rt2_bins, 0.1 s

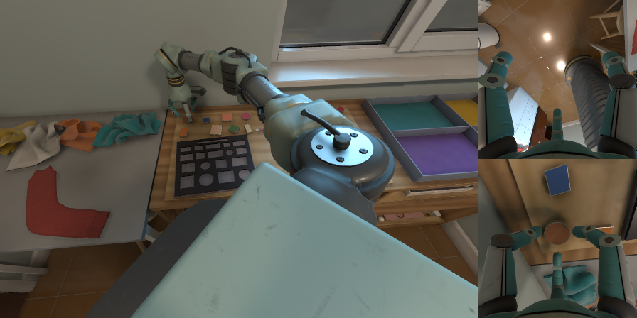R 617 -410 49, 0 0 -100, -6 100 0, 56, tips 0 -36 147, 31 18 147, -31 18 147. L 426 511 342, -1 0 -100, 70 -71 0, 142, tips 0 82 147, 71 -41 147, -71 -41 147. Base. Head -53 55. Camera 69 -56 598, 34 -45 -82, -80 -60 0

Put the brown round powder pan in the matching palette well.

0 128 128 124 128 128 128 154 128 128 128 128 128 128 128 128 128 128 128 128 128 128 128 0 128 128 128 128 128 128 128 128 128 128 128 128 128 128
